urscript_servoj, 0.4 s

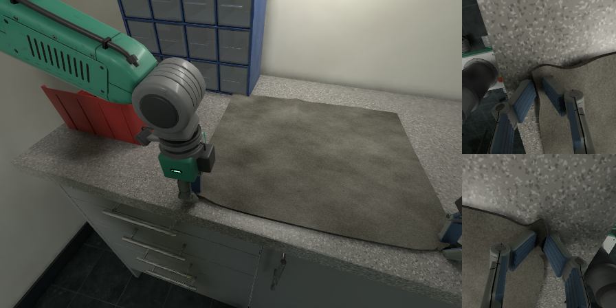R joints 145 38 24 133 -73 -46 -27, 365 -292 172, 4 0 -100, -100 -1 -4, 16. L joints 118 33 61 129 -81 -66 -1, 361 156 173, 4 0 -100, 100 1 4, 12. Torso joints 281. Base. Head 14 44. Camera 120 19 539, 70 17 -70, 24 -97 0
servoj([2.5375, 0.6671, 0.4120, 2.3273, -1.2663, -0.8108, -0.4633]) # right
rq_move(220) # right
servoj([2.0655, 0.5805, 1.0672, 2.2577, -1.4121, -1.1505, -0.0106]) # left
rq_move(229) # left
set_torso([0.281])
set_base([0.000, 0.000, 0.0000])
set_head([0.2453, 0.7703])

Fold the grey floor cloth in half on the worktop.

servoj([2.5662, 0.6793, 0.4277, 2.3102, -1.2172, -0.8479, -0.5065]) # right
rq_move(248) # right
servoj([2.0757, 0.5930, 1.0915, 2.2429, -1.3818, -1.1781, -0.0381]) # left
rq_move(241) # left
set_base([0.000, 0.000, 0.0002])
set_head([0.2440, 0.7729])
